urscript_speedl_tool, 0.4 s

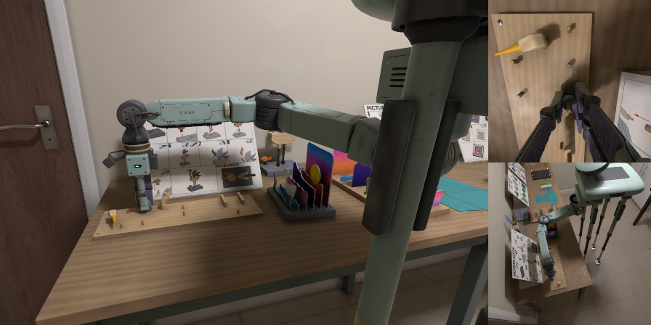R -277 327 646, 0 100 0, -27 0 96, 16. Base. Camera 364, 0 31 95, 100 -1 0

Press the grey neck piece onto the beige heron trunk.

speedl(in_tool([-0.006, 0.003, -0.053, 0.00, 0.00, 0.00]), a=5)
rq_move(238)
set_base([0.000, 0.000, 0.000])
